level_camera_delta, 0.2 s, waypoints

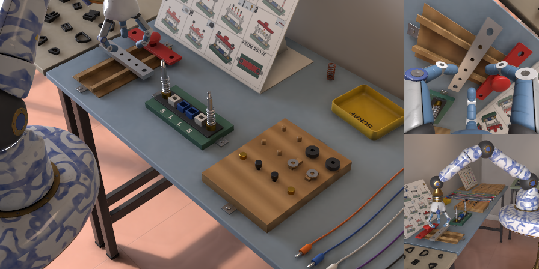R -232 919 1361, 0 100 1, 75 -1 66, 54, tips 0 -35 137, 31 17 137, -30 17 136. Base. Camera 988, -3 67 74, 100 5 0

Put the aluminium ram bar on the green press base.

R499511500502500498500t500500500i500500500m500500500 B500500500
